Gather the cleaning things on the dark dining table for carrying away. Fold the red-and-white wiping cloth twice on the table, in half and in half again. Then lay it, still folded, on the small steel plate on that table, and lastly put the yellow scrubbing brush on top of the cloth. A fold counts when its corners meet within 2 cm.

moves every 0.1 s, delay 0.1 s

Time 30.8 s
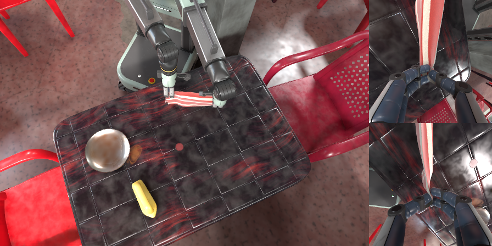C571 R491747374498599487492487401000t500493642i512508644m488508645e480687404 L542752369502596529508471595000t500505642i512492645m488493645e533693376

R497499498494503500500 L497499493482503501500
R496500498494503501500 L497498494482503502500
R497500498494503501500 L497499494482503502500
R497500499494503501500 L496499494483503502500
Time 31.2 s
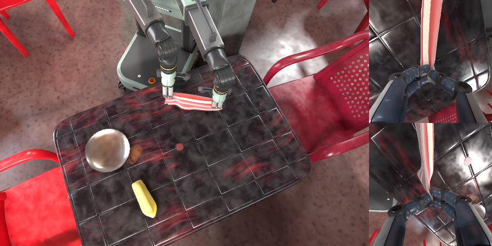C571 R490748373497598480488479403000t500493642i512508644m488508645e480688407 L541752366500600507512493599000t500505642i512492645m488493645e532691386

R498502502496502500500 L498502499488502501500
R499504506 L499504505
R501508511 L501508512
R502511516 L502510516501500500500
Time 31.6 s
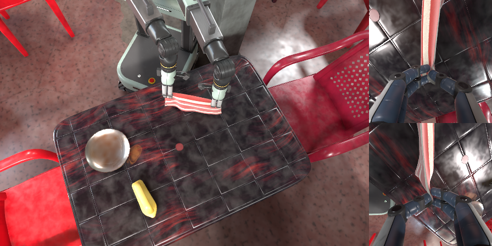C571 R490749374496597476486476404000t500493642i512508644m488508645e480690411 L541754367499600496514504599000t500505642i512492645m488493645e532692393

R502513521 L503513520502500499500
R502514524 L503514522503500499500
R503516525 L503516525
R503519526500501500500 L503518526500501500500
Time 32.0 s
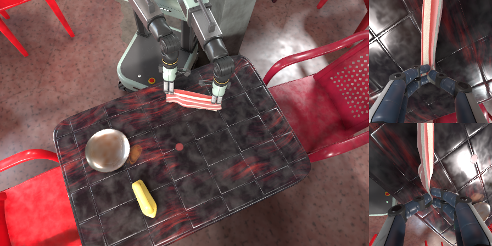C571 R492755383496597476486476404000t500493642i512508644m488508645e480694419 L542759375500600499514501599000t500505642i512492645m488493645e532697399

R503522527 L503520526
R503524527 L503520525498501500500
R503526526499501500500 L503520524497501500500
R503526525497501500500 L503520523496501501500
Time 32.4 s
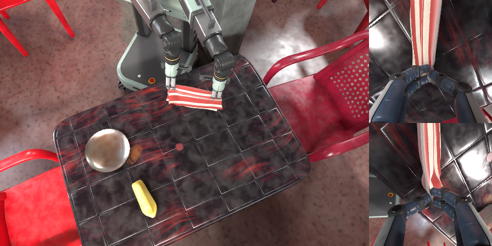C571 R493764392496597476485475404000t500493642i512508644m488508645e481702428 L543767384499600496516504599000t500505642i512492645m488493645e533703409

R503527524496502500500 L503521522496501501500
R502527523496502501500 L502520520496501501500
R502524520497501501500 L502517517496501500500
R501518515497501500500 L501513513497501500500
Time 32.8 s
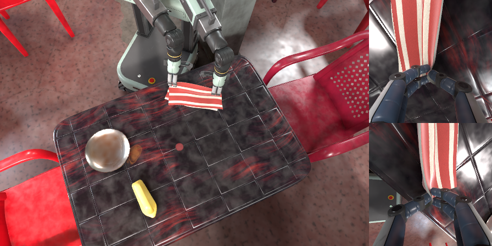C571 R494774401494596471483471406000t500493642i512508644m488508645e482711438 L544775391498600491517509598000t500505642i512492645m488493645e534709418

R501510509 L501507508498501500500
hold
hold
L499499500
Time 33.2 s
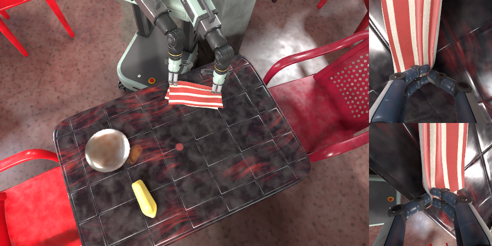C571 R494776403495595469483469407000t500493642i512508644m488508645e482713441 L545777393498599489518511598000t500505642i512492645m488493645e534710421

hold
R499499500501500500500
R500499503503501500500
R501500506505503499500 L499499500500501500500
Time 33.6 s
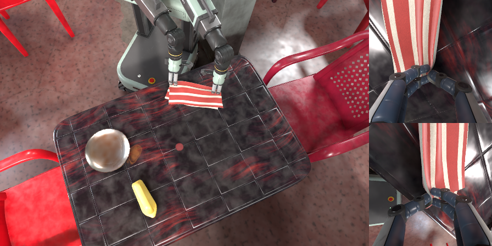C571 R494777403495595470483470406000t500493642i512508644m488508645e482713441 L545777393498599489518511598000t500505642i512492645m488493645e534710421

R502500508506504499500 L499499500500502500500
R501501508507504498500 L500499500500503500500
R502501508507504498500
R501501509507504498500 L500499500500502499500
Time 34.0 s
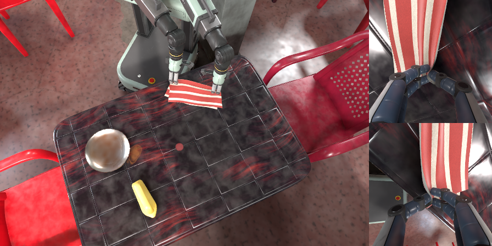C571 R495777406495597478478477405000t500493642i512508644m488508645e483712439 L545777393497599489520511597000t500505642i512492645m488493645e534710421

R502500509507504499500 L499499500500502499500
R501500508506504499500
R501500505504503499500 L499499500501501500500
hold
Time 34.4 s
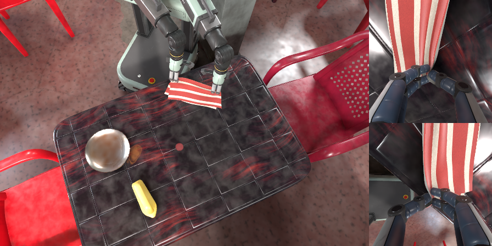C571 R496778409496599486473486405000t500493642i512508644m488508645e484712437 L545777393498599490522510597000t500505642i512492645m488493645e534710421

hold
hold
Rm500488495
Rt500507497i500495498m500494497
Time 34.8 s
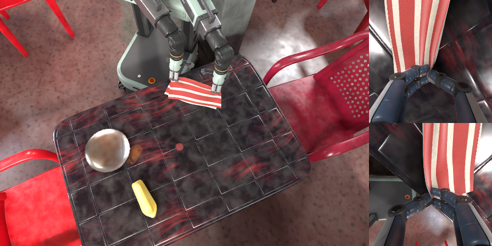C571 R496778409496599487472486405000t500493642i512508644m488508645e484712437 L545777393498600490523510597000t500505642i512492645m488493645e534710421

Rt500494501i500505501m500505500
Rt500486503i500512502m500512502
Rt500484503i500513502m500513502
Rt500489502
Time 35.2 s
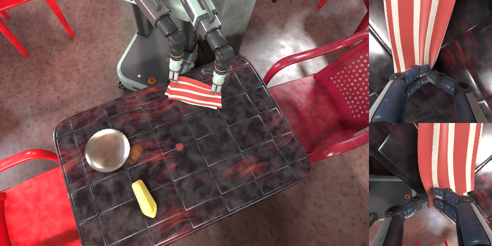C571 R496778409496599487472486405018t500482645i512517646m488517646e484712437 L545777393498600490523510597000t500505642i512492645m488493645e534710421

Rt500496501
Ri500501500m500501500
R499498500t500497500i500503500m500503500
R499494500
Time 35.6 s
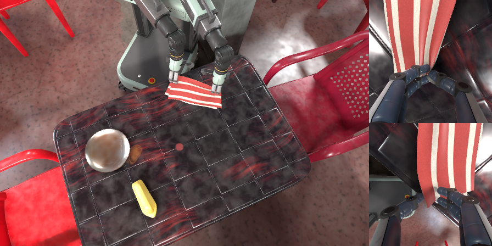C571 R496778409496599487472486405027t500477646i512521646m488521647e484712437 L545777393498600490523510597000t500505642i512492645m488493645e534710421

R499488500
R499481499
R500476497501499500500t500494500i500506500m500506500
R501478493502495500500t500482500i500518500m500518500
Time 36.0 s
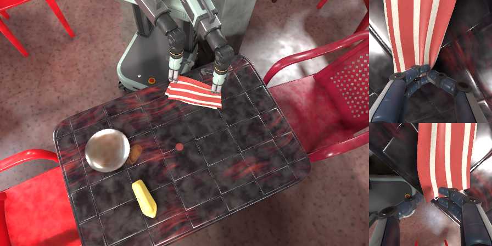C571 R496772409496599487472486405034t500474645i512525647m488525647e484707437 L545777393498600490523510597000t500505642i512492645m488493645e534710421

R501484490503489500500t500482500i500518500m500518500
R502490486504484500500
R502494485505481499500
R503496483506480499500
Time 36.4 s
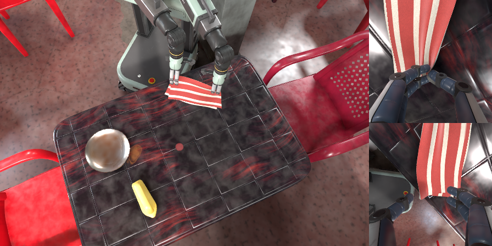C571 R497767405498600491489491401068t500456645i512542647m488542647e484704430 L545777393498600490523510597000t500505642i512492645m488493645e534710421

R503497482506480499500
R503497481505480500500
R503498481505480500500
R503500481504480500500
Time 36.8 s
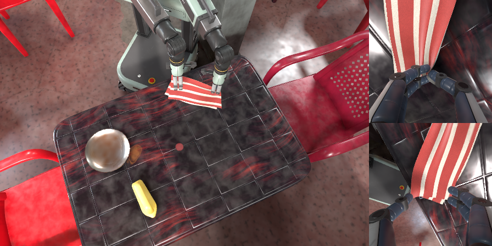C571 R499767398500600498515498401069t500456645i512542647m488542647e485703420 L545777393498600490523510597000t500505642i512492645m488493645e534710421

R503502482503479500500
R503504484502479500500
R503506484502479501500
R503506484501479501500
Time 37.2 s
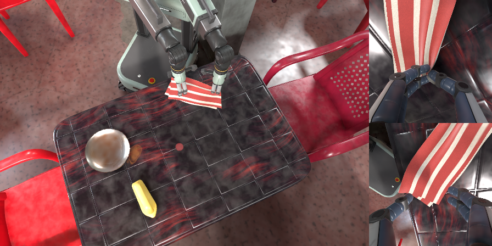C571 R500768392499600502541502409069t500456645i512542647m488542647e487704412 L545777393498600490523510597000t500505642i512492645m488493645e534710421

R503506483501479500500
R502506484501480500500
R502507484501480500500
R502506487501483501500
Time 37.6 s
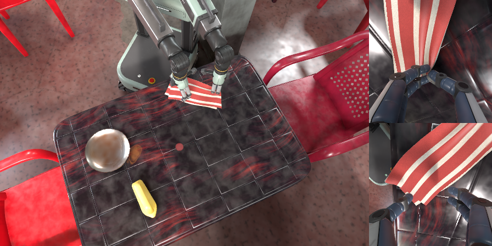C571 R501771387498600503561503421069t500456645i512542647m488542647e489706407 L545777393498600490523510597000t500505642i512492645m488493645e534710421

R502504490500486500500
R501502494500492500500
hold
hold
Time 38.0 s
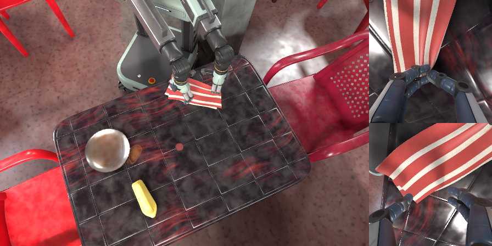C571 R502772383497600503572504431069t500456645i512542647m488542647e491708402 L545777393498600490523510597000t500505642i512492645m488493645e534710421

hold
R500503501497500502500t500495500i500505500m500505500
R500506501494500504500
R500508501493500505500
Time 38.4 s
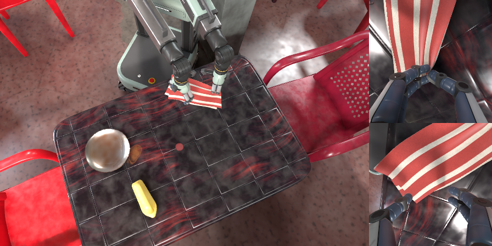C571 R502774383495600500572503431076t500453645i512546647m488546647e492709404 L545777393498600490523510597000t500505642i512492645m488493645e534710421

R500507501493501504500i500502500m500502500
R500508500
R500508500498500501500
R499505500
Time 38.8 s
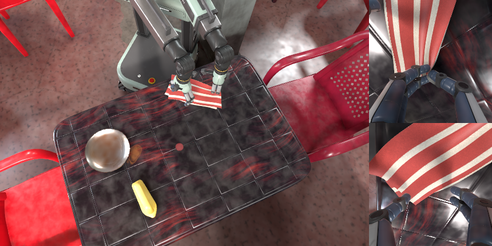C571 R502777383491599494572502430079t500451645i512547647m488547647e494712407 L545777393498600490523510597000t500505642i512492645m488493645e534710421

hold
hold
hold
R499500500
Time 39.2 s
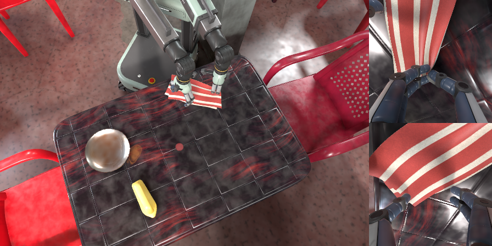C571 R502777383491599494572502431079t500451645i512547647m488547647e494713408 L545777393498600490523510597000t500505642i512492645m488493645e534710421

R499503500
R499506500500501500500
R499506500
R500504500
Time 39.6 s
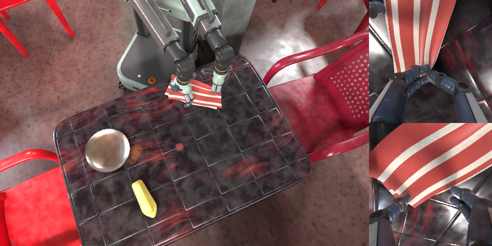C571 R502779383491599494572502430079t500451645i512547646m488547647e494714407 L545777393498600490523510597000t500505642i512492645m488493645e534710421

R499504500
hold
R499502500i500502501
hold
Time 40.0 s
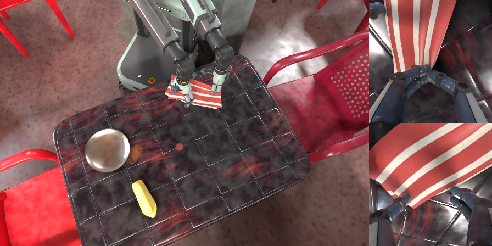C571 R502779383492599493571501430079t500451645i512547646m488547647e493714408 L545777393498600490523510597000t500505642i512492645m488493645e534710421

hold
Ri500502501
R499503500500500500500
R499503500499500499500
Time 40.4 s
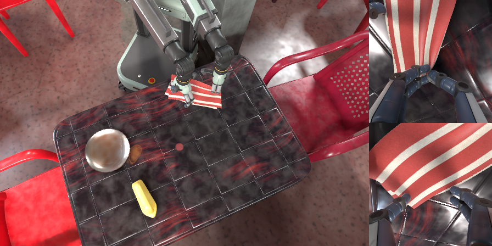C571 R502779383492599493571501430079t500451645i512547646m488547647e493714408 L545777393498600490523510597000t500505642i512492645m488493645e534710421

Ri500503501
hold
R499502500501500501500
R499503500501501501500t500498500i500505500m500502500
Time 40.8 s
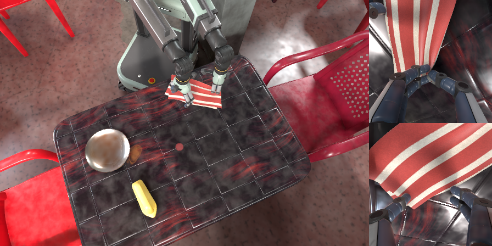C571 R502779383493599492572499430079t500451645i512547647m488547647e492714409 L545777393498600490523510597000t500505642i512492645m488493645e534710421

R499503502501503501500t500497500
R499503503501505501500t500495500i500507500m500504500
R500502504501506501500t500495500i500507500
R500502504501506501500t500493500i500508501m500504500
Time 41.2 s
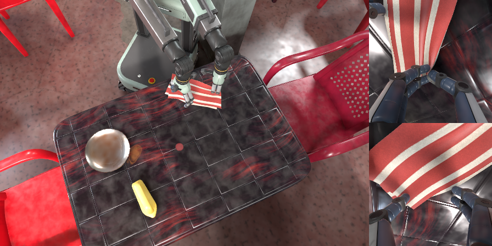C571 R502779384493599492568499427086t500448645i512551646m488551647e493714409 L545777393498600490523510597000t500505642i512492645m488493645e534710421

R500503504500505501500t500494500i500508501
R499503503500504501500i500506500
R499503502
hold
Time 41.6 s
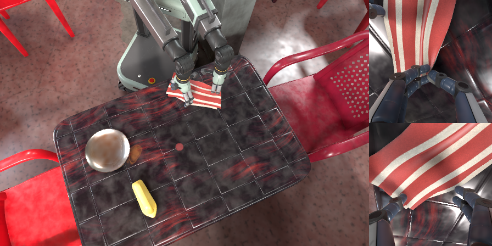C571 R502779385492599492564499423094t500444646i512556647m488553647e493714410 L545777393498600490523510597000t500505642i512492645m488493645e534710421

Rt500499500i500501500
Rt500504500i500499500m500498500
Rt500510500i500494501m500494500
Rt500515500i500489501m500490500
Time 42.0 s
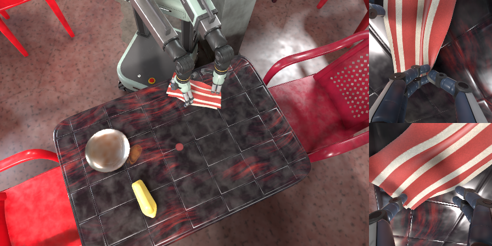C571 R502780385492599492564499423090t500447645i512556646m488551647e493714410 L545777393498600490523510597000t500505642i512492645m488493645e534710421

Rt500515500i500488501m500491500
R499502500t500508500i500491501m500495500
Rt500502500m500499500
Rt500499500
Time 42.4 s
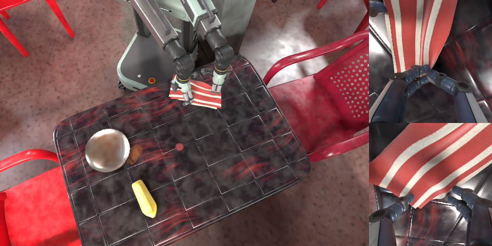C571 R502779385492599492564499423072t500458645i512551647m488543647e493714410 L545777393498600490523510597000t500505642i512492645m488493645e534710421

Ri500496500
Rt500497500i500497500m500502500
Rt500492500i500501500m500507500
Rt500488500i500504500m500510500
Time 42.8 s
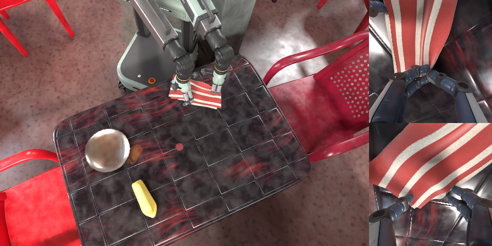C571 R502779385492599492564499423076t500455645i512551646m488545647e493714410 L545777393498600490523510597000t500505642i512492645m488493645e534710421

Rt500488500i500504500m500509500
Rt500490500i500504501
Rt500493500i500504501
hold
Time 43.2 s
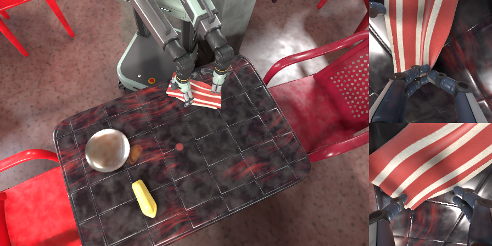C571 R502779385492599492564499423093t500443646i512554647m488554647e493714410 L545777393498600490523510597000t500505642i512492645m488493645e534710421

Ri500503500
Rt500498499i500503500
Rt500499499
R499503500501500500500
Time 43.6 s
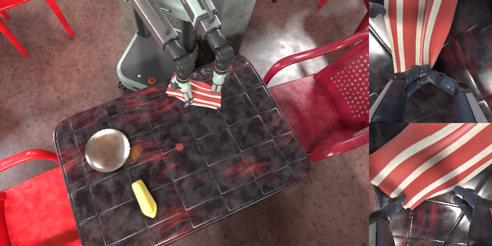C571 R502779385492599492564499423096t500442645i512555647m488554647e493714410 L545777393498600490523510597000t500505642i512492645m488493645e534710421

R499503499t500498500i500505500m500502500
R498503499501499500500
R498502500501498500500t500497500i500507500m500504500
R497502501
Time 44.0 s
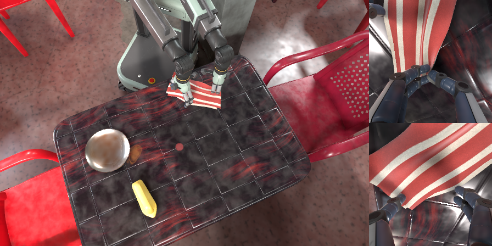C571 R502780385493599493565499424099t500441645i512557647m488556647e492714410 L545777393498600490523510597000t500505642i512492645m488493645e534710421

R497503501500498500500t500496500i500508500m500504500
R498503502500500500500t500496500
R499502503500503501500t500494500i500508499m500503500
R500502504501506501500t500493500
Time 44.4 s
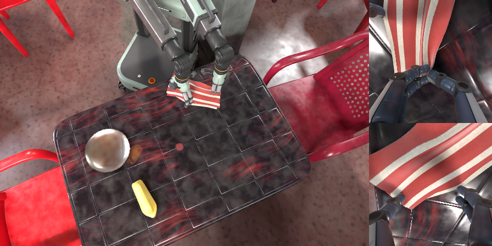C571 R501780386493599493565499424105t500439645i512561647m488560647e492714411 L545777393498600490523510597000t500505642i512492645m488493645e534710421

R500503504501507500500
R500503503500505500500t500495499
R500503502500503500500i500504499
hold
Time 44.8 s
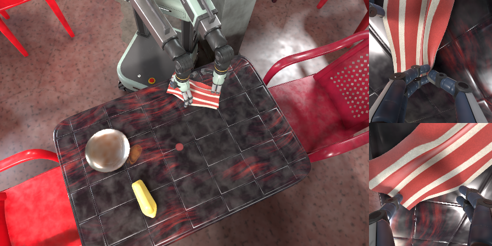C571 R501780387492599493560499420111t500435645i512564647m488561647e492714411 L545777393498600490523510597000t500505642i512492645m488493645e534710421

R499502501t500499500m500501499
Rt500504501i500499500
R499499500
Ri500498501
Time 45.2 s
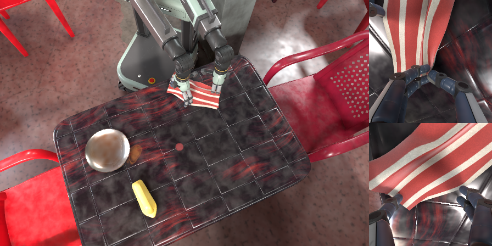C571 R501780387492599494559500420110t500436645i512564646m488562646e492714411 L545777393498600490523510597000t500505642i512492645m488493645e534710421

R500500499t500503501m500499501
hold
R499499500t500502500i500499500
hold
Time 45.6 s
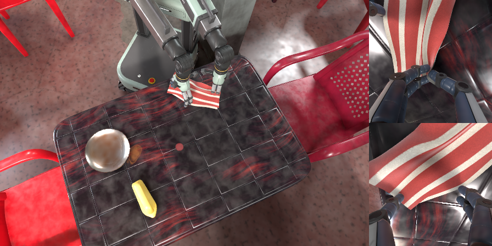C571 R501779387492599494559500419107t500437646i512563647m488561647e492714411 L545777393498600490523510597000t500505642i512492645m488493645e534710421

hold
hold
hold
Lt500488494i500511495m500510495
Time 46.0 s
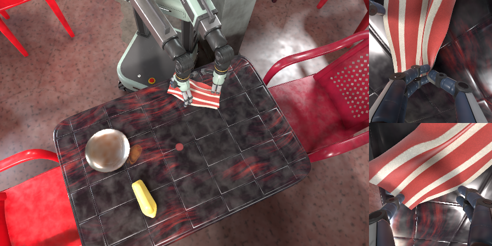C571 R501779387492599494559500419106t500439646i512562647m488561647e492714411 L545777393498600490523510597000t500505642i512492645m488493645e534710421

Rt500499500m500501499 Lt500499499i500502499m500501499
Rt500497500i500501500m500502499 Lt500512502i500491501m500490501
Rm500503500 Lt500518503i500487501m500485502
Rt500497500m500502500 Lt500517503i500487502m500486502
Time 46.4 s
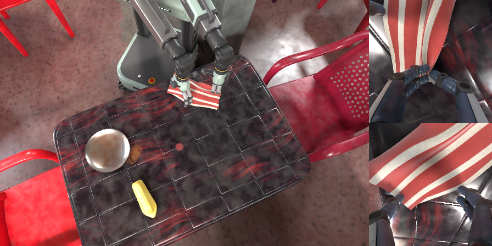C571 R501779387492599494559500419109t500437646i512562647m488563647e492714411 L545777393498600490523510597012t500515644i512485646m488486646e534710421

Ri500501500 Lt500509502m500492501
Li500497500
Ri500502500 Lm500499500
Lt500499500
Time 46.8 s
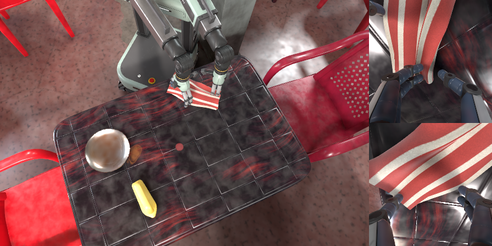C571 R501779387492599494559500419111t500435646i512563647m488563647e492714411 L545777393498600490523510597029t500524646i512478646m488478647e534710421

hold
Ri500500499
R499499500i500499500
R499496500 L499498500
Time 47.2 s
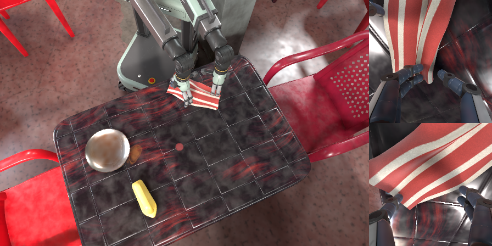C571 R501779387492599494559500419111t500435646i512564647m488563647e492714411 L545777393498600490523510597028t500523646i512478646m488478647e534710421

R499491500 L499494500
R500485500 L499489500
R500478500 L499483500
R492474500t500511500i500490500m500490500 L499480500500503500500t500506500i500494500m500494500
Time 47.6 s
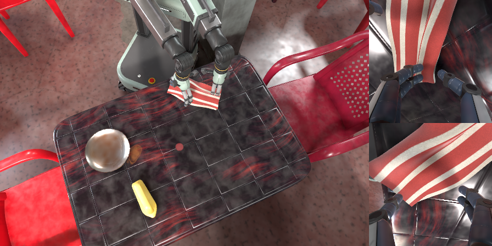C571 R501775387492599494559500419112t500435646i512563647m488563647e492710411 L545774393498600490523510597028t500523646i512478646m488478647e534708421

R477470500t500512500i500488500m500489500 L499481499500507500500
R463469500t500510500i500489500m500489500 L499483498500511500500
R457468500t500506500i500496500m500496500 L498484497500513500500
R456470500t500504500i500488500m500488500 L497485497500513500500t500510500i500490500m500491500
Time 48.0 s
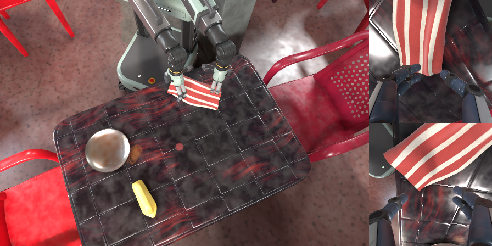C571 R491764387492599493559499419088t500447646i512551647m488552647e483701412 L544767393497599491534510594039t500529646i512472646m488472647e534703420

R457473502500501500500t500505500m500488500 L495489497500513500500t500521500i500479500m500479500
R457476503501503499500t500507500i500489500m500489500 L493492497501515499500t500528500i500472500m500471500
R457478504501506498500t500508500i500495500m500495500 L491494497501519498500
R455478505502508498500t500508500i500497500m500497500 L490495497502521498500m500488499
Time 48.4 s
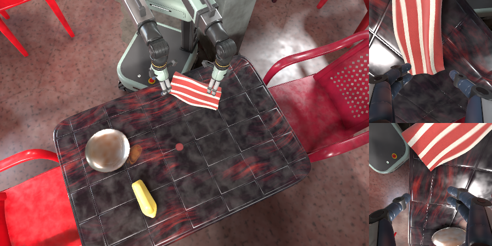C571 R477756388493600494557499418070t500453646i512540647m488540647e472695414 L543764392496600492548509587085t500552646i512450647m488449647e534701419

R453478506502509498500t500497500 L489496496502522498500t500504499
R451477507502509498500t500498500i500497500m500497500 L488497496502522498500i500498500
R450477507502508498500t500501500i500499500m500499500 L487497496502522498500
R449477507502508498500t500504500 L487496496502522498500
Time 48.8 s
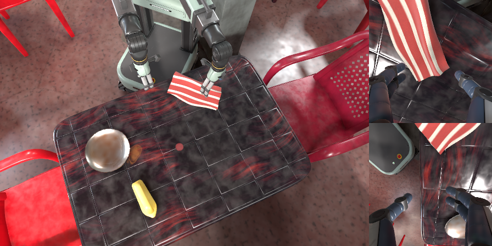C571 R460748390496600497548499412066t500454646i512538647m488538647e456688415 L539763390497600495571506570099t500558645i512442647m488442647e531700416

R449477506502508497500 L487496496502522497500
R450477507502509497500t500503500 L487497496502522497500
R449478509501509498500t500501500i500499500m500499500 L487498496502522498500
R449480512501509499500t500503500i500501500m500501500 L487500498502522499500
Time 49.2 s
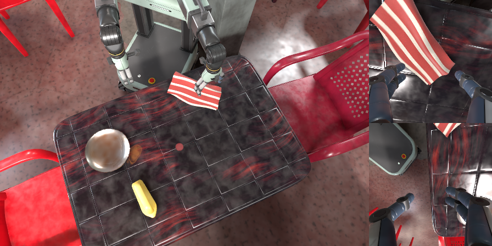C571 R439738393500600499537499407062t500459646i512538647m488538647e435679418 L534763389499600499590501545099t500559645i512442647m488442646e525699413

R448483516501508499500 L486502500501523499500
R449485519501508500500 L486505501500523500500
R448486521500508500500 L486506502500522500500
R448486522500509501500 L486507502500522500500
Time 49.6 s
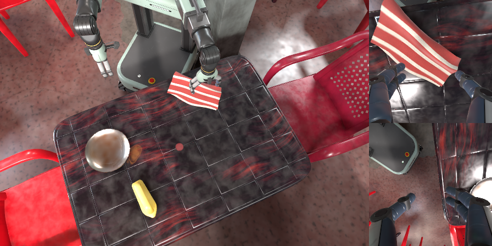C571 R423733398501600500528500404060t500461646i512538647m488538647e423676422 L530764389500600500598500520100t500559645i512442647m488442646e522699412

R448486522500509501500 L486507502500522500500
R448486522501508501500 L486507502500522500500
R448487522500508500500 L485507502500522500500
R448487522500508500500 L486507502500522500500
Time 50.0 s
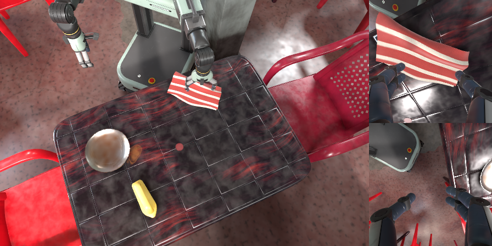C571 R401728407500600500517500401060t500461646i512538647m488538647e404671432 L524767390500600500599500489100t500559645i512442647m488442646e517702413

R448487522500508500500 L486507502500523500500
R457488518501507501500 L488505502500519500500
R474493511 L493503502500511500500
hold
